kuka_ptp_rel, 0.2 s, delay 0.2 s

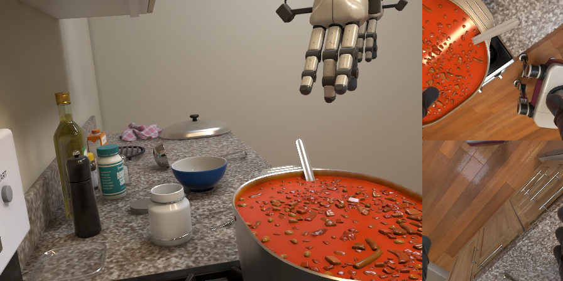R joints 166 -2 48 80 -16 -83 -42, 459 22 316, 0 0 -100, 0 100 0, 126, tips 0 -75 145, 23 74 147, 0 74 147, -23 74 147. L joints 165 -5 -64 97 24 -78 26, 373 524 288, 0 0 -100, 6 -100 0, 113, tips 0 67 146, 23 -99 132, 0 -64 147, -23 -99 132. Torso joints 180. Camera 187 1131 351, 57 -79 -22, -82 -57 -8

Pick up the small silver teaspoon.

R: PTP_REL {A1 -0.01, A2 -0.01, A3 0.00, A4 -0.06, A5 -0.01, A6 -0.04, A7 -0.01}
L: PTP_REL {A1 -4.02, A2 0.24, A3 -0.89, A4 -4.66, A5 3.37, A6 -2.81, A7 8.71}
L: GRIP(86.4)
L: SET_thumb({thumb_x 0.0, thumb_y -3.4, thumb_z 0.3})
L: SET_middle({middle_x 0.0, middle_y 6.9, middle_z 0.2})
